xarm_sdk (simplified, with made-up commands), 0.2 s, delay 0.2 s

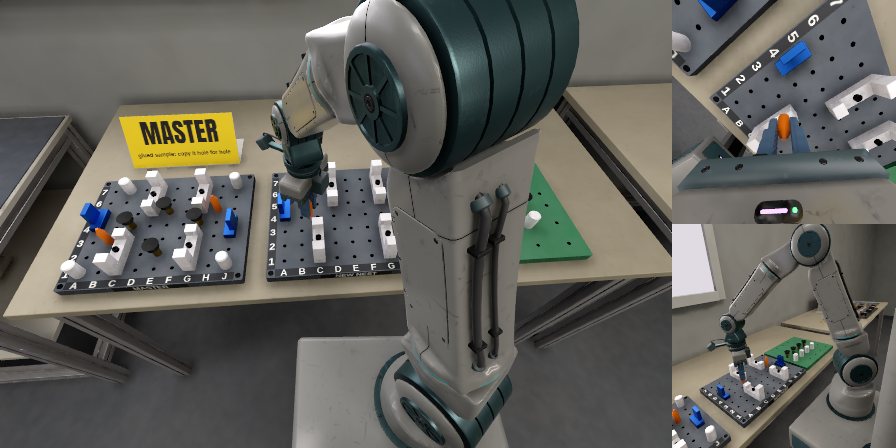R 422 203 112, 0 0 -100, 89 -45 0, 17. Base. Head -1 54. Camera -4 150 645, 58 -1 -81, -1 -100 0
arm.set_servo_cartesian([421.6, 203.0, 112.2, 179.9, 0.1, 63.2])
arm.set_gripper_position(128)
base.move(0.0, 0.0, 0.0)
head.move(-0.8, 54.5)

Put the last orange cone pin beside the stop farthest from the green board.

arm.set_servo_cartesian([423.8, 225.2, 69.4, 179.9, -0.2, 63.2])
arm.set_gripper_position(0)
head.move(-1.0, 54.4)
